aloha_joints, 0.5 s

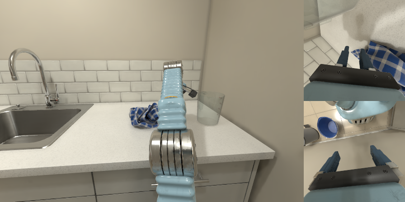R joints -18 -2 22 84 -15 110 37, 313 -138 941, 0 0 -100, 0 100 0, 94. L joints 42 -5 -29 52 -2 77 44, 170 727 993, 27 55 -79, -79 -34 -51, 34. Torso joints 253. Camera -20 94 1203, 9 95 -29, 100 -9 0
[0.735, -0.090, -0.498, 0.901, -0.027, 1.338, 0.774, 0.36, -0.319, -0.030, 0.388, 1.469, -0.269, 1.923, 0.640, 1.00, 0.253]

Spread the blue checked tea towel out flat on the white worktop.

[0.661, -0.130, -0.463, 0.887, -0.153, 1.458, 0.139, 0.36, -0.319, -0.031, 0.388, 1.469, -0.269, 1.922, 0.640, 1.00, 0.253]
